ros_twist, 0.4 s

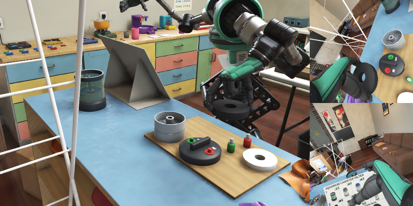R 520 -67 394, -14 85 -51, 97 23 12, 96, tips 15 -12 123, 21 106 124, 4 106 125, -13 107 122, -28 104 102. L 152 734 213, 1 19 -98, -100 -6 -2, 94, tips 15 7 124, 24 -102 125, 6 -102 125, -10 -41 57, -22 -41 52. Base. Camera 309 1463 526, 6 -92 -39, -100 -7 1

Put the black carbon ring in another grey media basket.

right_twist: {linear: {x: 0.000, y: 0.000, z: 0.000}, angular: {x: 0.00, y: 0.00, z: 0.00}}
right_gripper: {position: 0.096}
right_thumb: {thumb_x: 0.000, thumb_y: 0.000, thumb_z: 0.000}
right_index: {index_x: 0.000, index_y: 0.000, index_z: 0.000}
right_middle: {middle_x: 0.000, middle_y: 0.000, middle_z: 0.000}
right_ring: {ring_x: 0.000, ring_y: 0.000, ring_z: 0.000}
right_little: {little_x: 0.000, little_y: 0.000, little_z: 0.000}
left_twist: {linear: {x: 0.128, y: -0.143, z: 0.026}, angular: {x: 0.09, y: 0.01, z: 0.13}}
left_gripper: {position: 0.079}
left_thumb: {thumb_x: 0.000, thumb_y: 0.000, thumb_z: 0.000}
left_index: {index_x: 0.000, index_y: 0.000, index_z: 0.000}
left_middle: {middle_x: 0.000, middle_y: 0.000, middle_z: 0.000}
left_ring: {ring_x: 0.000, ring_y: 0.000, ring_z: 0.000}
left_little: {little_x: 0.000, little_y: 0.000, little_z: 0.000}
cmd_vel: {linear: {x: 0.000, y: 0.000}, angular: {z: 0.000}}
